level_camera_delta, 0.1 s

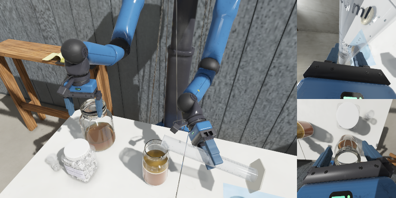R -226 476 534, -2 99 -11, -100 -1 7, 94. L 202 533 362, 27 34 -90, -10 94 32, 45. Camera 710, 0 62 79, 100 0 0

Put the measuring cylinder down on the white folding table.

R500500500 L498514500505500518491
